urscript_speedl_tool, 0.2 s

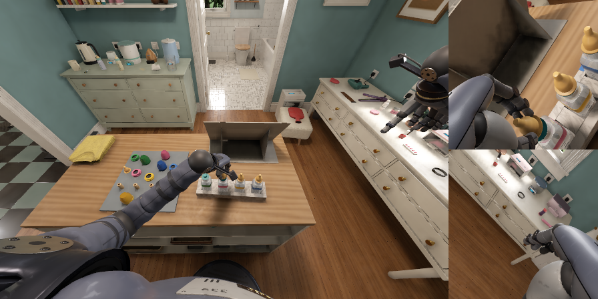R 556 301 370, 0 100 0, 97 0 23, 96, tips 15 -12 123, 21 106 124, 4 106 125, -13 107 122, -28 104 102. L -6 552 361, 0 100 0, -49 0 -87, 18, tips 15 -29 124, 24 -62 125, 6 -62 125, -10 -43 56, -22 -41 51. Base. Camera 706, 0 74 67, 100 0 0

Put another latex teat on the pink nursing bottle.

speedl(in_tool([0.000, 0.000, 0.000, 0.00, 0.00, 0.00]), a=5) # right
rq_move(0) # right
set_thumb([0.000, 0.000, 0.000]) # right
set_index([0.000, 0.000, 0.000]) # right
set_middle([0.000, 0.000, 0.000]) # right
set_ring([0.000, 0.000, 0.000]) # right
set_little([0.000, 0.000, 0.000]) # right
speedl(in_tool([0.001, 0.000, 0.025, 0.00, 0.00, 0.00]), a=5) # left
rq_move(246) # left
set_thumb([0.000, 0.000, 0.000]) # left
set_index([0.000, 0.000, 0.000]) # left
set_middle([0.000, 0.000, 0.000]) # left
set_ring([0.000, 0.000, 0.000]) # left
set_little([0.000, 0.000, 0.000]) # left
set_base([0.000, 0.000, 0.00])
